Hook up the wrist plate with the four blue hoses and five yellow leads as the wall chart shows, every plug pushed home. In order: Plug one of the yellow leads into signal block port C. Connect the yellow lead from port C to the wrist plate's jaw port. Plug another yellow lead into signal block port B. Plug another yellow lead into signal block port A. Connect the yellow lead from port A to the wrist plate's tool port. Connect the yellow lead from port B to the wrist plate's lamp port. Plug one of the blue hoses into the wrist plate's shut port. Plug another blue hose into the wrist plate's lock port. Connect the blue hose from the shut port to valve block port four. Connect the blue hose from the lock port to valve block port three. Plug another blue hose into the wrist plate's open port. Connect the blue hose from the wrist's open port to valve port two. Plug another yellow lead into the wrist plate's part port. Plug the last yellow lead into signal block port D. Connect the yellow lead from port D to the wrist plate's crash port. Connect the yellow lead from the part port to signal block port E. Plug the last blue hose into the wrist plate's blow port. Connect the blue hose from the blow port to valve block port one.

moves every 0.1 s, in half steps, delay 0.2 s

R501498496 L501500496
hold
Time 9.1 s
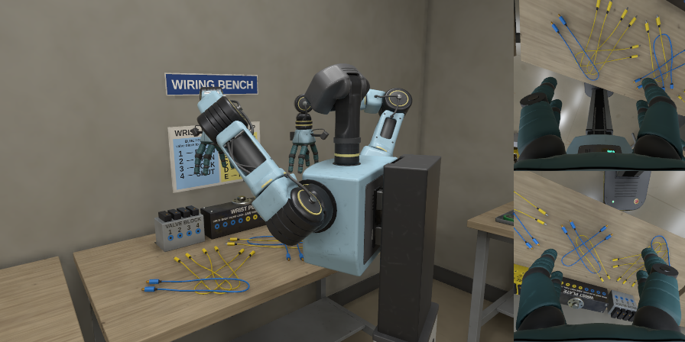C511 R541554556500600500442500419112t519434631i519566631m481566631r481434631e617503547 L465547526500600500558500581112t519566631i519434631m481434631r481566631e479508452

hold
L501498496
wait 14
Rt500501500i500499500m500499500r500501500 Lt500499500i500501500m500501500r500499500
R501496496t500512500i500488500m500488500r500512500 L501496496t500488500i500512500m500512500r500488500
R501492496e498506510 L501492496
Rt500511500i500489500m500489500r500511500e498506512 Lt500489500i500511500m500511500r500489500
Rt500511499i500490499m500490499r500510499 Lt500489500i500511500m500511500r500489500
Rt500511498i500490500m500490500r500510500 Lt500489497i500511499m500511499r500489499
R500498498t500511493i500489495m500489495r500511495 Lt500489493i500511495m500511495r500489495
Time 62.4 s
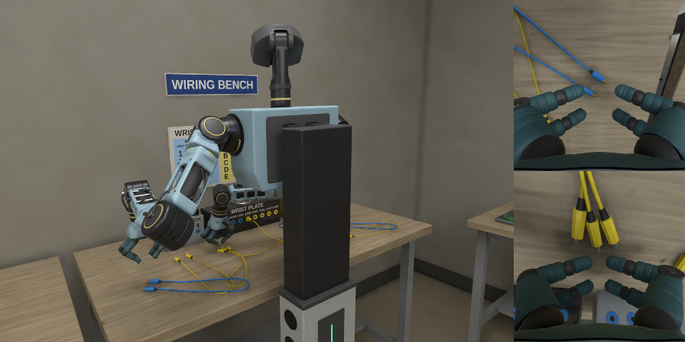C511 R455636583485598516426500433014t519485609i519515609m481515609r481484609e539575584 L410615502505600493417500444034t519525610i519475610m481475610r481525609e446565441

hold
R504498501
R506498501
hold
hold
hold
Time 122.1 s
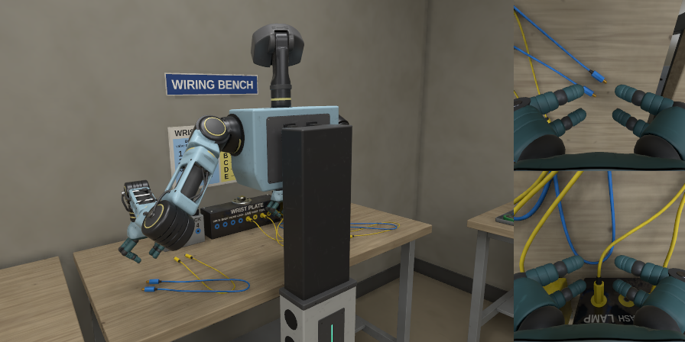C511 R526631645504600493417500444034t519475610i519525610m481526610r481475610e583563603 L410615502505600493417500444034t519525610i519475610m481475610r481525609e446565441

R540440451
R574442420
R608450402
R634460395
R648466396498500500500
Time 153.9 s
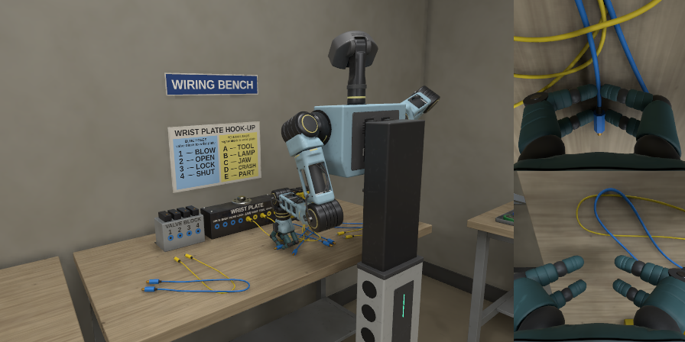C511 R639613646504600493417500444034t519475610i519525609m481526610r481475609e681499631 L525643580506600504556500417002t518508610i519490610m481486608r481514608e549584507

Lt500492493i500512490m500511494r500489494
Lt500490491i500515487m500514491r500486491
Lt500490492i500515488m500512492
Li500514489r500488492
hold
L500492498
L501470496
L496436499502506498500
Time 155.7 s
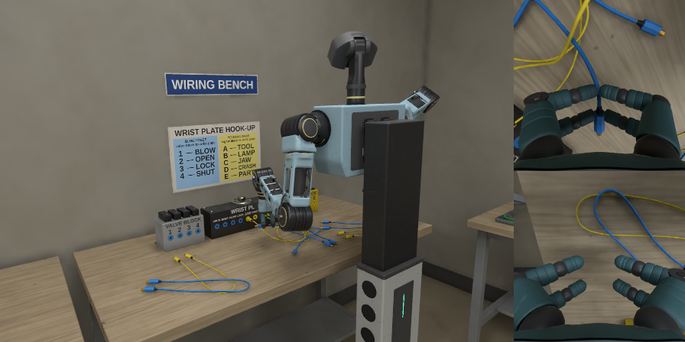C511 R639613647504600493417500444034t519475610i519525609m481526610r481475609e681499631 L506623585507600499492500400000t519507609i519491609m481488608r481513607e524587514

L387502526502600500500
L392516535502590500500
L400536544502572500500
L417544553502550502500
L434540557
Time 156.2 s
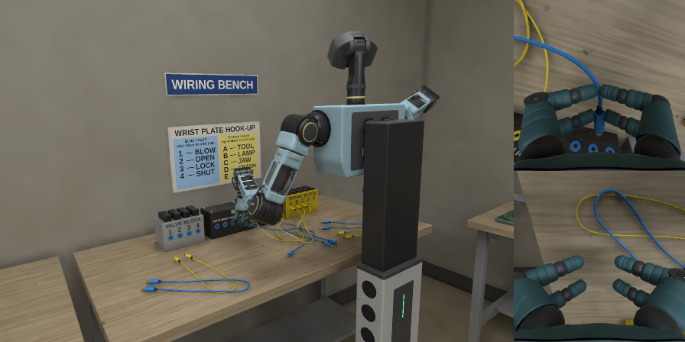C511 R639613647504600493417500444034t519475610i519525609m481526610r481475609e681499631 L485624590505600495431500428000t519507609i519491609m481488608r481513607e502581520

L457526547502512502500
L476514528
hold
hold
hold
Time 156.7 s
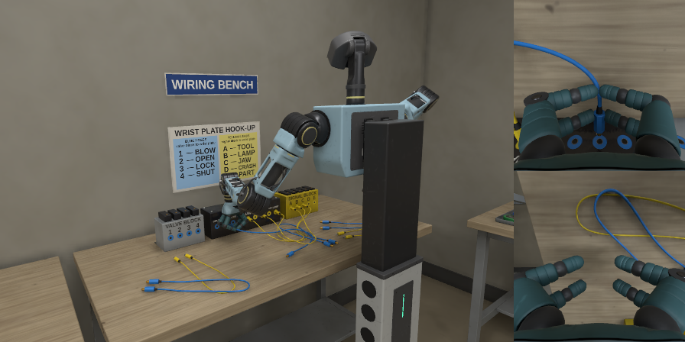C511 R639613647504600493417500444034t519475610i519525609m481526610r481475609e681499631 L472631600504600494417500445000t519507609i519491609m481488608r481513607e495577531

hold
hold
hold
L502500500
hold
hold
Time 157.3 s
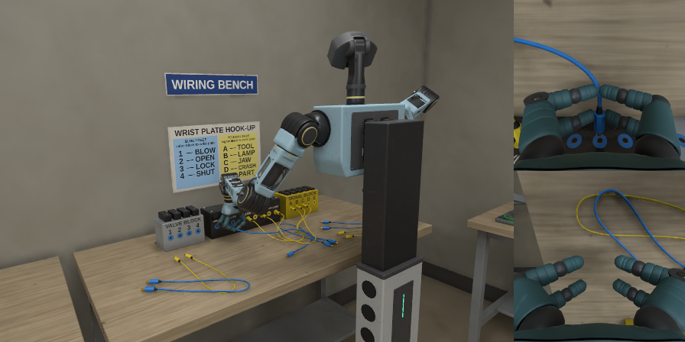C511 R639613647504600493417500444034t519475610i519525609m481526610r481475609e681499631 L472631601504600494417500445000t519507609i519491609m481488608r481513607e495577532

hold
L495500505
L490500510
L485500515
L485500515
L487498516
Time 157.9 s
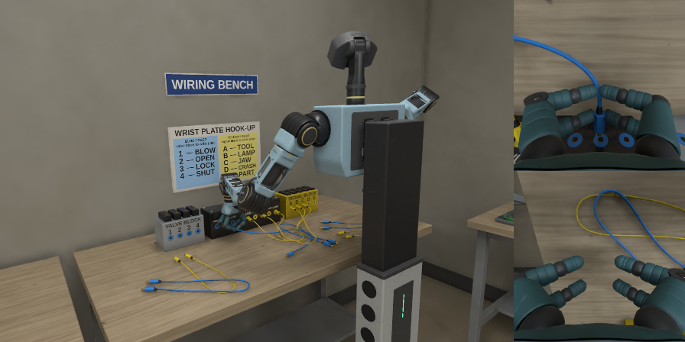C511 R639613647504600493417500444034t519475610i519525609m481526610r481475609e681499631 L471631602504600494417500445000t519507609i519491609m481488608r481513607e495576533

L489498514
L489498514
L488498518
L486500518
L486500518
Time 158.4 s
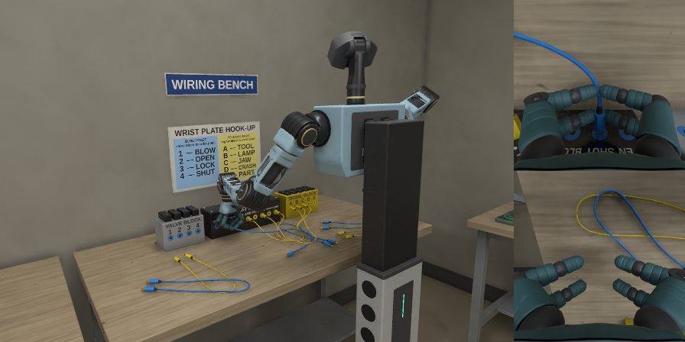C511 R639613646504600493417500444034t519475610i519525609m481526610r481475609e681499631 L469631605504600494417500445000t519507609i519491609m481488608r481513608e494575537

hold
hold
L497500504
L503498494
hold
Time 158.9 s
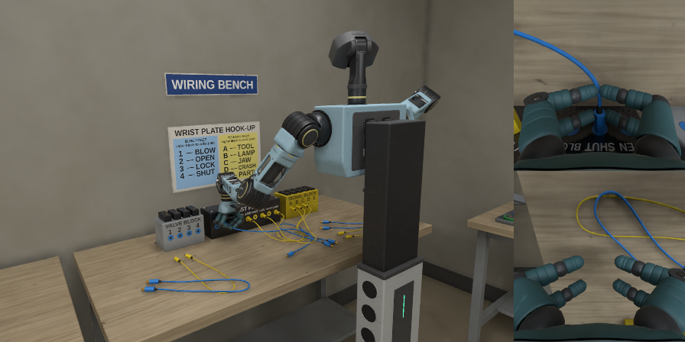C511 R640613646504600493417500444034t519475610i519525609m481526610r481475609e681499631 L468631607504600494417500445000t519507609i519491609m481488608r481513608e494574539

L503498494
hold
hold
hold
Lt500491493
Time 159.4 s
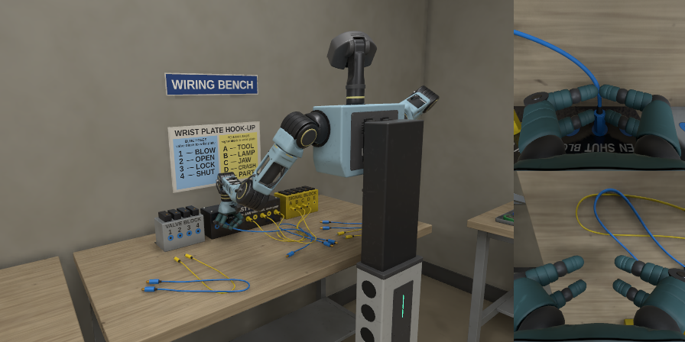C511 R639613647504600493417500444034t519475610i519525609m481526610r481475609e681499631 L468631606504600494417500445000t519507609i519491609m481488608r481513608e494575538

Lt500496495i500509492m500508494r500492494
Lt500505499i500499498m500500499r500499499
Lt500511500i500491500m500494501r500505501
Lt500511500i500490500m500493501r500506501
Lt500508501i500490500m500494501
Lt500503500i500496500m500497501
Lr500501500
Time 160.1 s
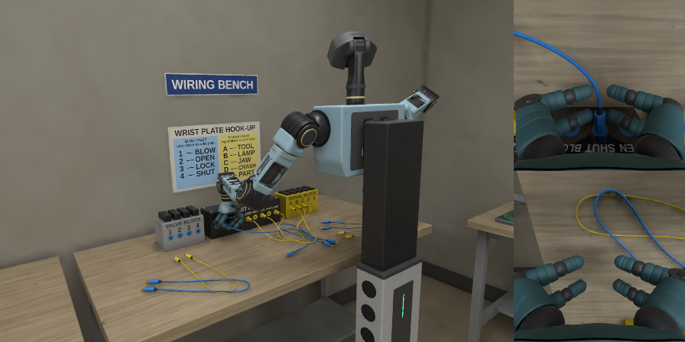C511 R639613646504600493417500444034t519475610i519525609m481526610r481475609e681498631 L468631606504600494417500445017t519517609i519484609m481483609r481517609e494575538

L500496498
L501480496m500501500
L506462491
L524446468500504498500e504508468
L548442442498512498500
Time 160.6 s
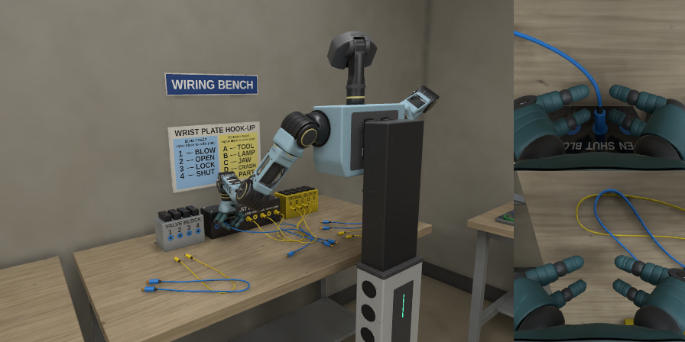C511 R639613647504600493417500444034t519475610i519525609m481526610r481475609e681499631 L468630606504600494417500445022t519519609i519481609m481481609r481519609e494575537

L574456433498534498500
L591472436498560500500
L601490452498580500500
L604498465496592499500
L602504475496596497500
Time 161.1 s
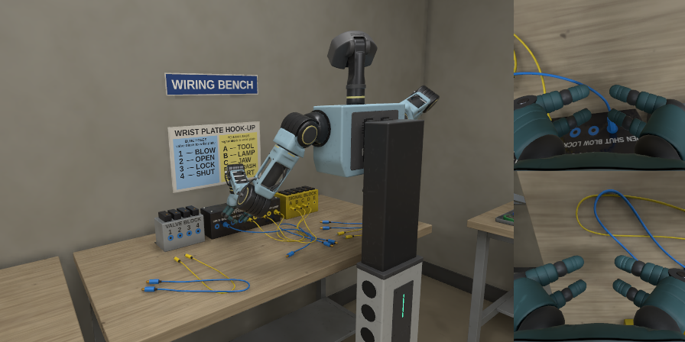C511 R639613646504600493417500444034t519475610i519525609m481526610r481475609e681499631 L480621596502600494407500463022t519519609i519481609m481482609r481519609e495577527

L601504480498598498500
L601506482498598498500
L603504485498600498500e499500496
L604504487498600498500
L604504489500600498500
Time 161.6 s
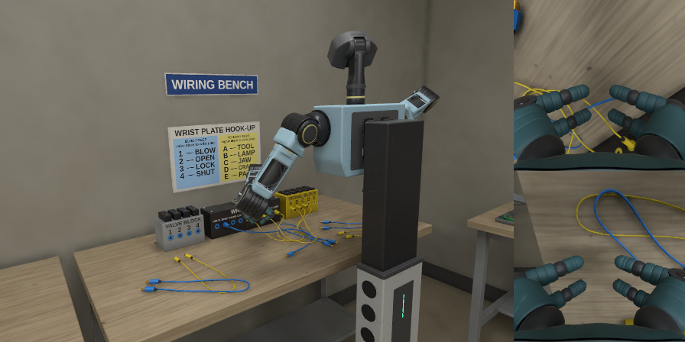C511 R639613647504600493417500444034t519475610i519525609m481526610r481475609e681499631 L500621592497600493404499527022t519519609i519481609m481482609r481519609e494576521

L603504491500598500500
L605504491500598500500
L607504494500598500500
L609504494498598498500e513508537
L611504496498598498500e518510542
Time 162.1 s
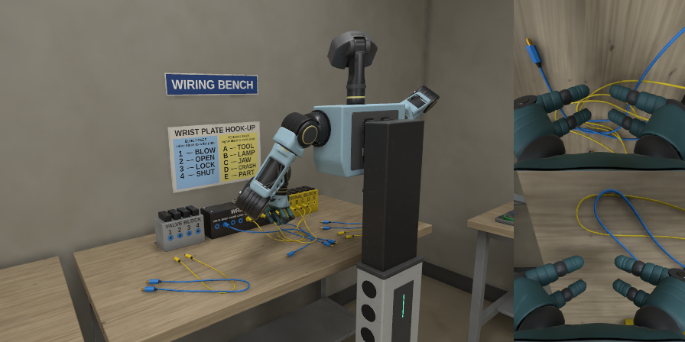C511 R639613647504600493417500444034t519475610i519525609m481526610r481475609e681499631 L521622591492600496443499582022t519519609i519481609m481482609r481519609e494576523

L613504497500598498500e524510547
L615504497500596498500e522506555
L616504498500596498500e513494574
L618504498500596498500e506480597
L618510498500596498500e505466613
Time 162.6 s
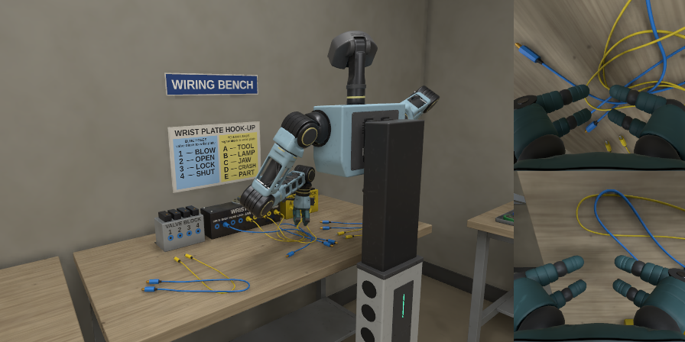C511 R639613647504600493417500444034t519475610i519525609m481526610r481475609e681499631 L543623591492600501507500600022t519519609i519481609m481482609r481519609e498578532

L609530494500590500500e511462612
L595554493500578500500e524472590
L562570493498552498500
L533574496498528498500
L513554496
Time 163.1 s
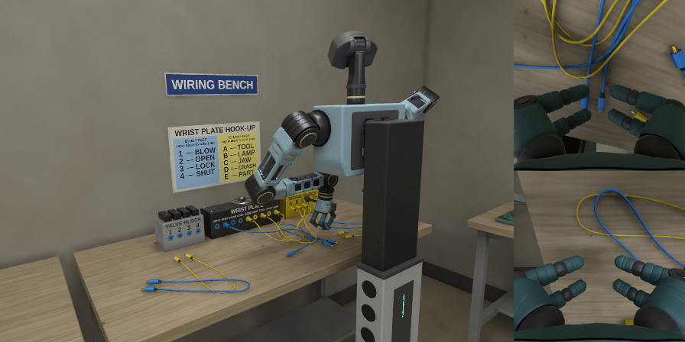C511 R639613647504600493417500444034t519475610i519525609m481526610r481475609e681499631 L565629591492600506564500577022t519519609i519481609m481482609r481519609e501573552

hold
hold
hold
hold
L498500498
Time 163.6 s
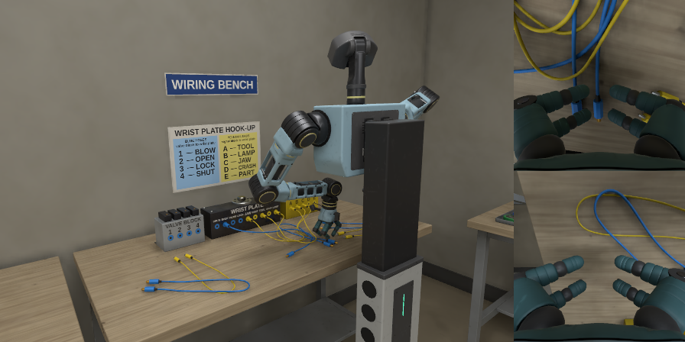C511 R639613647504600493417500444034t519475610i519525609m481526610r481475609e681499631 L568637591494600505570500571022t519519609i519481609m481482609r481519609e503573555

hold
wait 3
L496516497502496500500
L496530497502492498500
L498532500
L502526500
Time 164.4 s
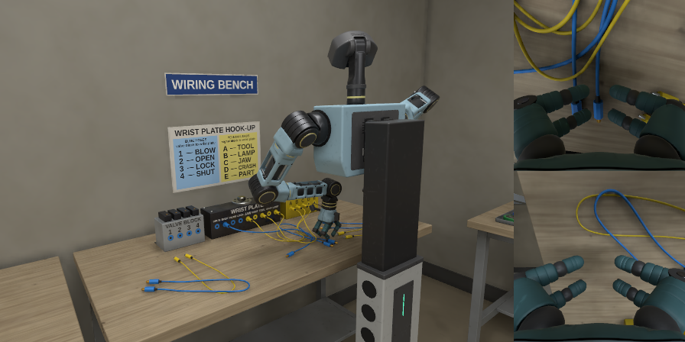C511 R639613647504600493417500444034t519475610i519525609m481526610r481475609e681499631 L568638591494600506570500572022t519519609i519481609m481482609r481519609e503573554

L504516503500498500500
L505512505
L504510503m500499501
Lm500498502
hold
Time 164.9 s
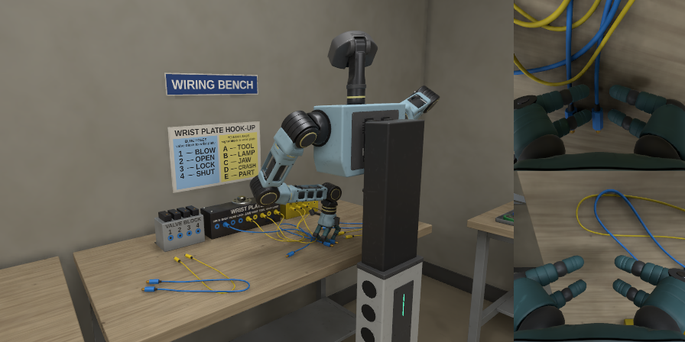C511 R639613647504600493417500444034t519475610i519525609m481526610r481475609e681499631 L568642592494600506567500574022t519519609i519481609m481483608r481519609e505574554

Lm500497503
Lm500496504
Lr500499500
Lm500496505
Lt500495500i500505500m500502503r500495500
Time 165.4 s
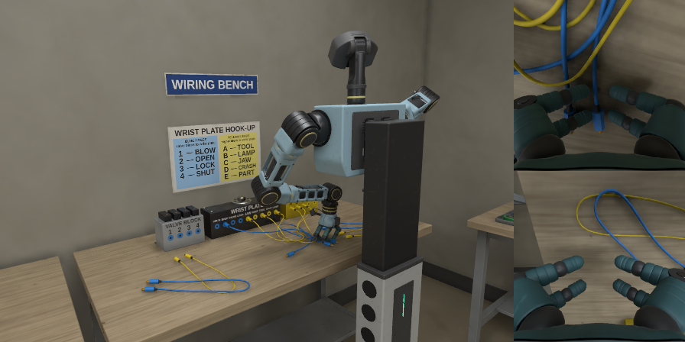C511 R639613647504600493417500444034t519475610i519525609m481526610r481475609e681499631 L569643592494600505567501574022t519519609i519481609m481483607r481519609e505574554

Lm500503502
Lt500495500i500505500m500503502r500495500
Lt500495500i500505500r500495500
Lt500495500i500505500m500497502r500501500
Lt500495500i500505500r500501500
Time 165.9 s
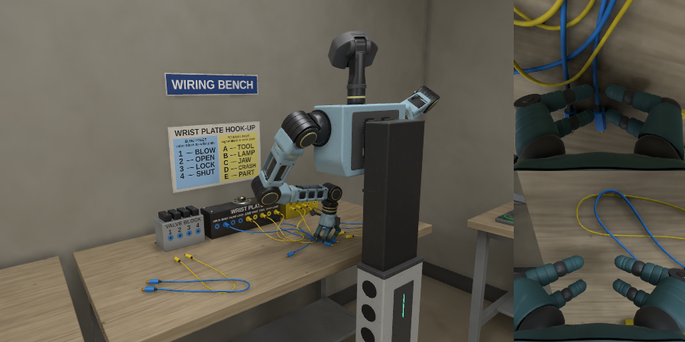C511 R639613647504600493417500444034t519475610i519525609m481526610r481475609e681499631 L569643592494600505567501574013t519514609i519485609m481486607r481515609e505575554

Lt500495500i500505500
Lt500495500i500505500m500498502
Lt500495500i500505500
Lt500495500i500505500
Lt500499499i500502499
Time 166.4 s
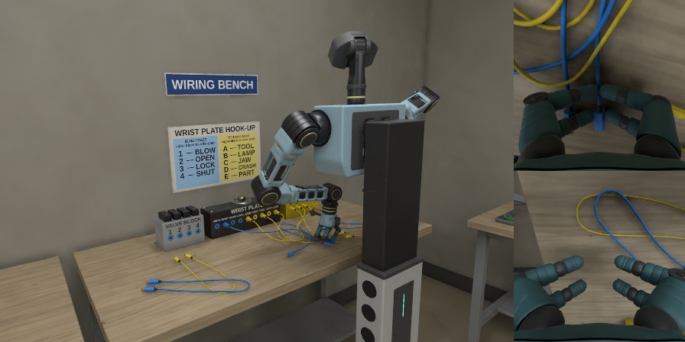C511 R639613647504600493417500444034t519475610i519525609m481526610r481475609e681499631 L569643592494600505567500574000t519507609i519491609m481486607r481515609e505575554

Lt500496496i500507494m500504499r500494497
Lt500492493i500512490m500509496r500489494
Lt500490491i500515487m500512493r500486490
Lm500511494r500487491
Lt500491492i500514488
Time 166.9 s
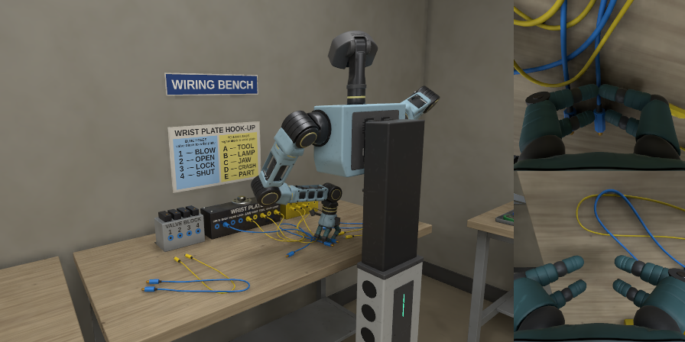C511 R639613647504600493417500444034t519475610i519525609m481526610r481475609e681499631 L569643592494600505567500574000t519506610i519492610m481487606r481513608e505575554

hold
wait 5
L496480497
L496454497
L488414500502490498500
L474390499502476500500
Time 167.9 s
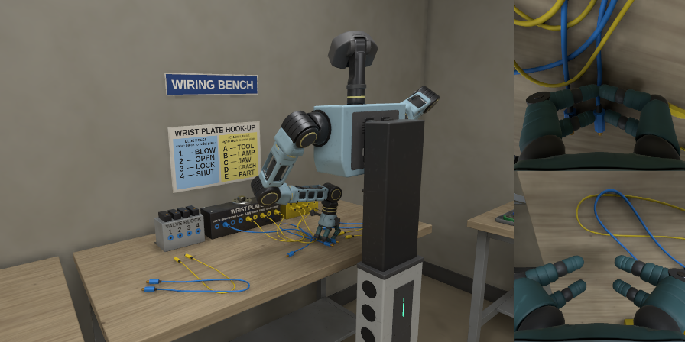C511 R639613647504600493417500444034t519475610i519525609m481526610r481475609e681499631 L569643592494600505567500574000t519506609i519493609m481488606r481513608e505574554

L445398502500450500500e463488483
L420424503500428502500e460494464
L402458504500408502500
L394480502500400502500
L392492502500394502500t500491493
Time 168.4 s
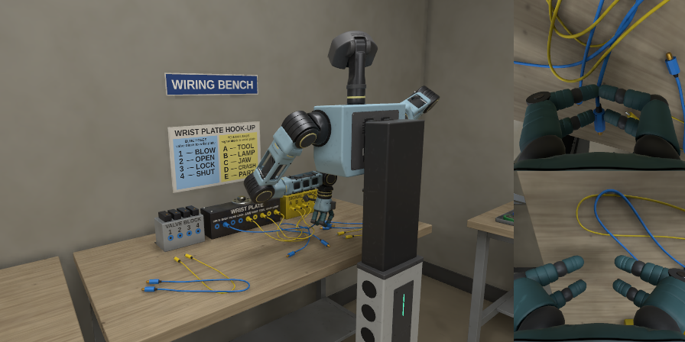C511 R639613647504600493417500444034t519475610i519525609m481526610r481475609e681499631 L562625593494600505550499587000t519505609i519493609m481488607r481513608e499572552

L393498504500394502500
L398500503500394502500
L400500503500394502500
L402500504500394502500
L403500506500394502500
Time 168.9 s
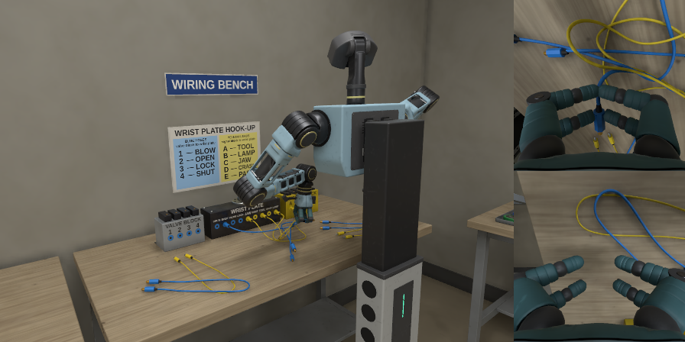C511 R639613647504600493417500444034t519475610i519525609m481526610r481475609e681499631 L543623594492600500488499599000t519505609i519493609m481488607r481513608e491572540

L405500508500396502500e495502462
L409500509498396502500
L411500510498396502500
L412500512500394500500
L412500516500394500500
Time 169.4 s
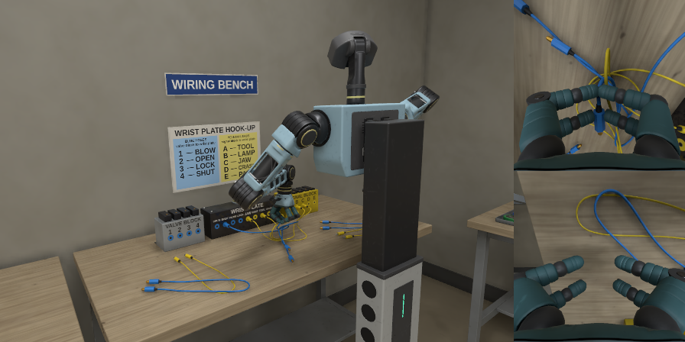C511 R639613647504600493417500444034t519475610i519525609m481526610r481475609e681499631 L522623595495600493420500560000t519505609i519493610m481488607r481513608e489571532

L411500518500394500500
L412502522500396502500
L413506528498400502500
L415526539500414502500
L421544550500432500500
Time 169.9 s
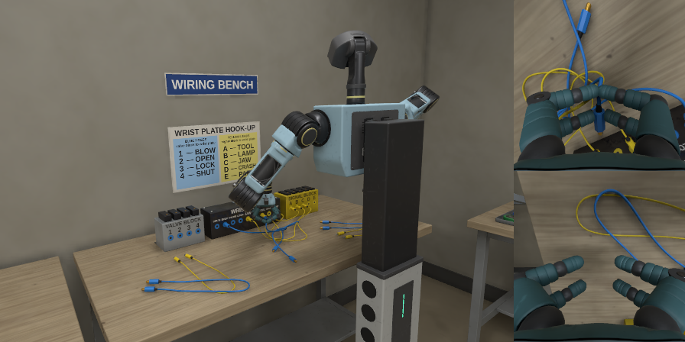C511 R639613647504600493417500444034t519475610i519525609m481526610r481475609e681499631 L506623598501600491400501498000t519505609i519493610m481488607r481513608e489572529

L434546557502458500500
L449536555
L468520541502494502500
hold
L495502507
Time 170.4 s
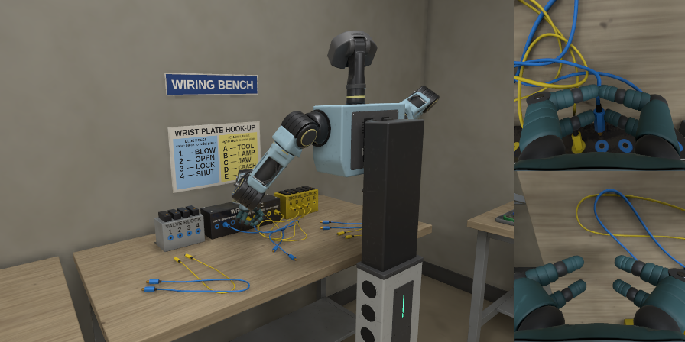C511 R639613647504600493417500444034t519475610i519525609m481526610r481475609e681499631 L490630609507599491414501449000t519505609i519493610m481488607r481513608e491572537

hold
hold
hold
hold
hold
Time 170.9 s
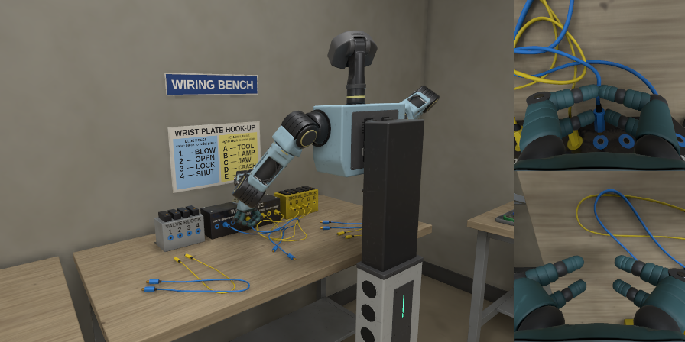C511 R639613646504600493417500444034t519475610i519525609m481526610r481475609e681499631 L488631612506599491414500448000t519505609i519493610m481488607r481513608e491571540

hold
hold
hold
L495498505
L490498512500498502500
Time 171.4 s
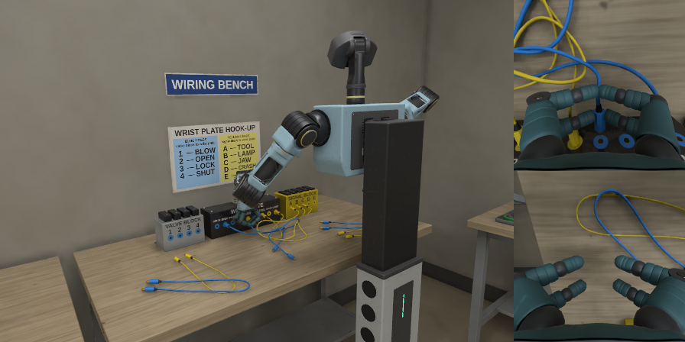C511 R639613647504600493417500444034t519475610i519525609m481526610r481475609e681499631 L488631612506599491414500449000t519505609i519493609m481488607r481513608e491571540

L487498516
L489498516
L489498516
L487498516
L487498516
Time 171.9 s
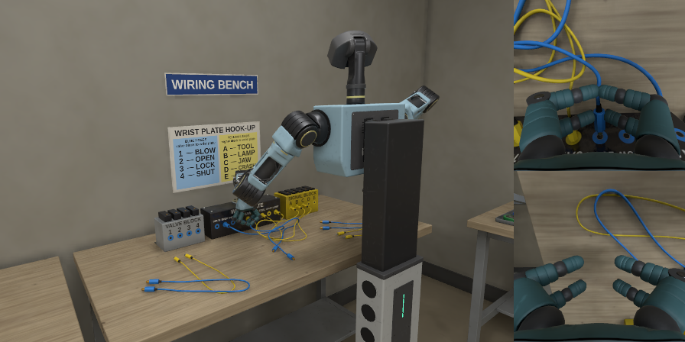C511 R639613647504600493417500444034t519475610i519525609m481526610r481475609e681499631 L486631614505599491415500448000t519505609i519493609m481488607r481513608e491571543

L487498516
L486498518
L487498516
L487498514
L490498510
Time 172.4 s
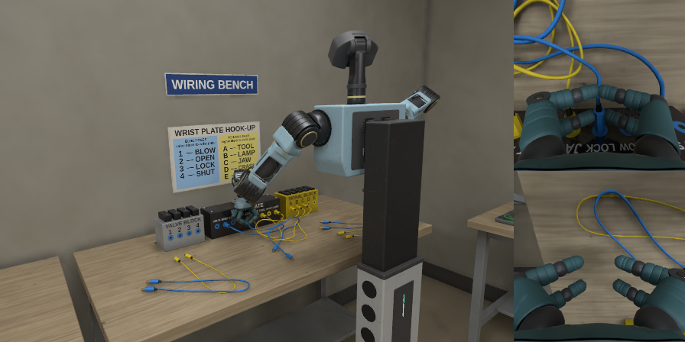C511 R640613646504600493417500444034t519475610i519525609m481526610r481475609e681499631 L485631617505599491415500448000t519505609i519493610m481488607r481513608e492569546

L495500503
L501500496
L503498493
hold
hold
